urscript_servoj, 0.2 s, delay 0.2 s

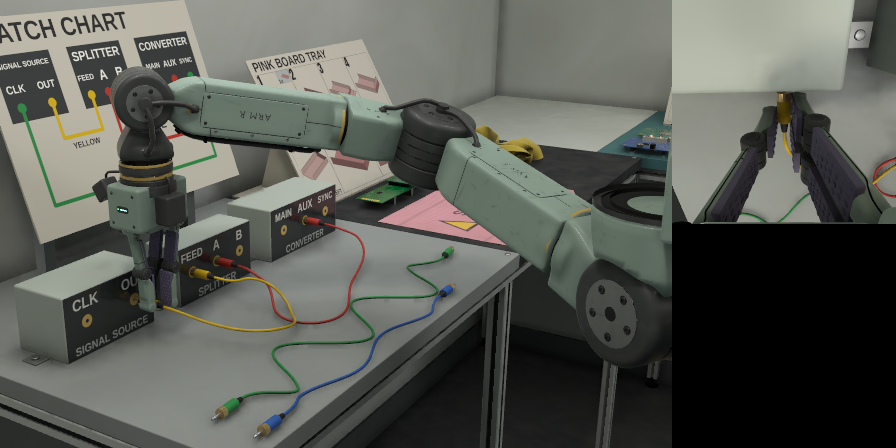R joints 42 104 -83 78 -77 100 51, 807 -18 59, 0 0 -100, -23 -97 0, 11. Torso joints 571. Camera 233 886 489, 33 -89 -31, -94 -35 0
servoj([0.7356, 1.8228, -1.4405, 1.3543, -1.3438, 1.7468, 0.8862])
rq_move(232)
set_torso([0.571])

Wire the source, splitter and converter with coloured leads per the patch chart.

servoj([0.6998, 1.8209, -1.4548, 1.2784, -1.3590, 1.7472, 0.8429])
rq_move(255)
